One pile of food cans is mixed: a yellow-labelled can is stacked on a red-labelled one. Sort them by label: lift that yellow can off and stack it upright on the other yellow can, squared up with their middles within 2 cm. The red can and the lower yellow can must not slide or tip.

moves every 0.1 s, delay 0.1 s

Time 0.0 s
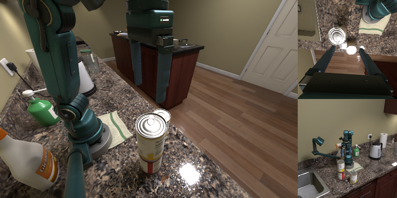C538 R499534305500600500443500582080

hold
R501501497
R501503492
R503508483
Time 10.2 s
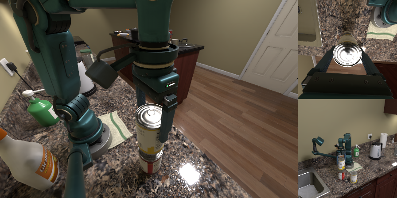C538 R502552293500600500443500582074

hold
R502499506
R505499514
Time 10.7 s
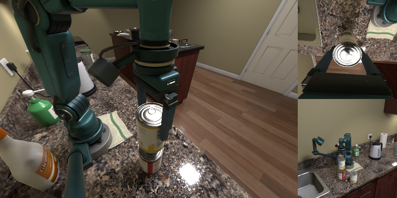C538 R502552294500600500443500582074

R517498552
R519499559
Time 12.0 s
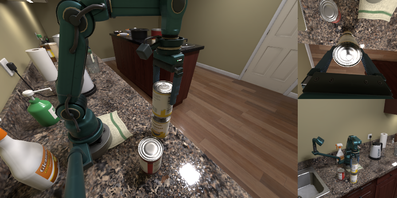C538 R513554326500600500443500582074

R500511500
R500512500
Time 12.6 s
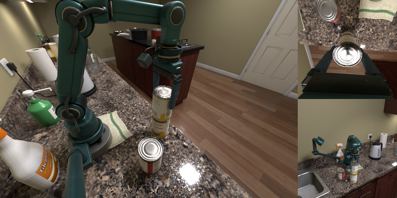C538 R513559326500600500443500582074

hold
R500500500500500500510
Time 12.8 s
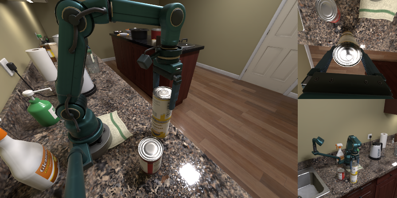C538 R513560326500600500443500582074

hold
hold
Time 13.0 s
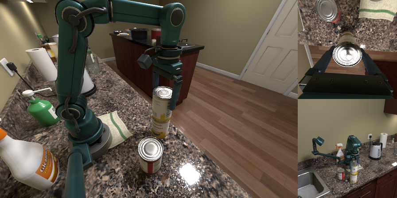C538 R513560326500600500443500582080

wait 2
R499496500
R499490500
R500480500
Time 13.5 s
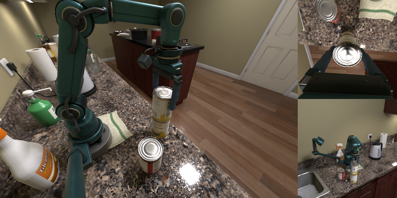C538 R513559326500600500443500582080

R500471500
R501462500
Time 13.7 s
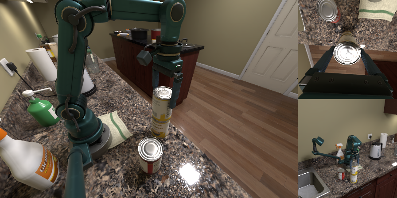C538 R513557326500600500443500582080

R500457500
R500461500
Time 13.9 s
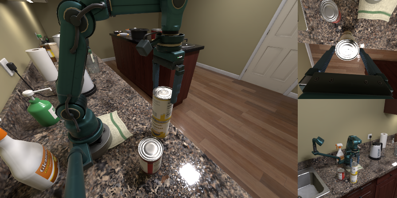C538 R513551326500600500443500582080

R499471499
R499484499
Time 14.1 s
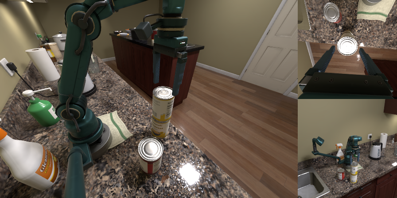C538 R513543326500600500443500582080

hold
hold
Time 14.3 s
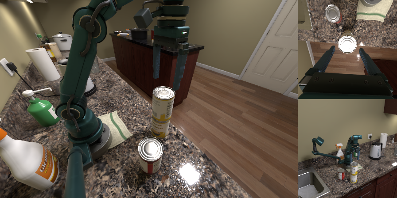C538 R513539326500600500443500582080

hold
hold
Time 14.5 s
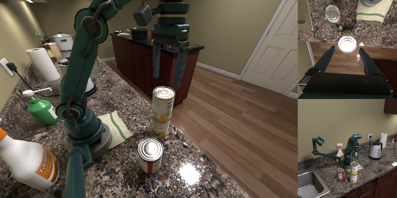C538 R512539325500600500443500582080

hold
hold
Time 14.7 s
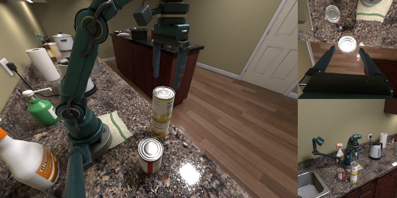C538 R512539325500600500443500582080

hold
hold
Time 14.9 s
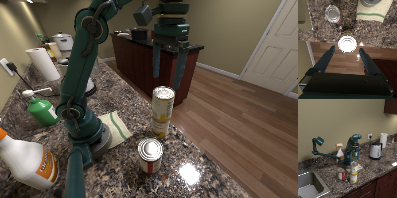C538 R512539325500600500443500582080

hold
hold
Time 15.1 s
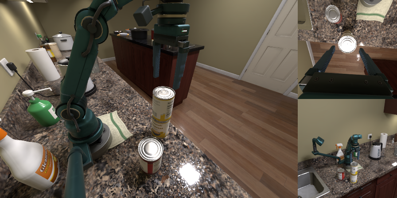C538 R512539325500600500443500582080

done
